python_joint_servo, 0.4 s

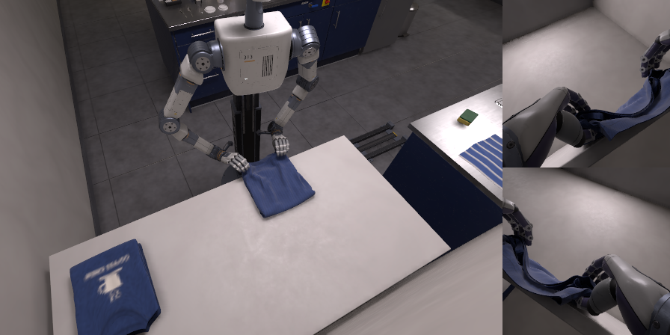R joints 5 39 -91 76 -124 -80 152, 286 -106 44, 77 52 -37, 31 21 93, 35, tips 15 23 124, 21 73 125, 4 74 125, -12 70 122, -28 72 109. L joints -24 21 -56 75 -137 -79 143, 246 86 44, 91 -16 -37, -37 6 -93, 34, tips 15 -24 124, 21 -72 126, 4 -73 125, -13 -69 122, -28 -71 109. Torso joints 861. Base. Camera 1082 -290 1183, -57 15 -81, 26 97 0
right.servo_j([0.085, 0.674, -1.580, 1.330, -2.160, -1.398, 2.646])
right.gripper.move(0.035)
right.move_thumb(0.015, 0.023, 0.124)
right.move_index(0.021, 0.073, 0.125)
right.move_middle(0.004, 0.074, 0.125)
right.move_ring(-0.012, 0.070, 0.122)
right.move_little(-0.028, 0.072, 0.109)
left.servo_j([-0.412, 0.374, -0.973, 1.303, -2.383, -1.379, 2.500])
left.gripper.move(0.034)
left.move_thumb(0.015, -0.024, 0.124)
left.move_index(0.021, -0.072, 0.126)
left.move_middle(0.004, -0.073, 0.125)
left.move_ring(-0.013, -0.069, 0.122)
left.move_little(-0.028, -0.071, 0.109)
torso.move(0.861)
base.move(0.000, 0.000, 0.000)

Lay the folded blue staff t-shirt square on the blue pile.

right.servo_j([0.083, 0.669, -1.581, 1.314, -2.162, -1.407, 2.654])
right.gripper.move(0.024)
right.move_thumb(0.015, 0.028, 0.124)
right.move_index(0.021, 0.067, 0.125)
right.move_middle(0.004, 0.066, 0.125)
right.move_ring(-0.012, 0.065, 0.122)
right.move_little(-0.028, 0.067, 0.109)
left.servo_j([-0.410, 0.372, -0.975, 1.289, -2.383, -1.388, 2.507])
left.gripper.move(0.014)
left.move_thumb(0.016, -0.038, 0.121)
left.move_index(0.021, -0.063, 0.124)
left.move_middle(0.004, -0.068, 0.124)
left.move_ring(-0.013, -0.066, 0.122)
left.move_little(-0.028, -0.068, 0.109)
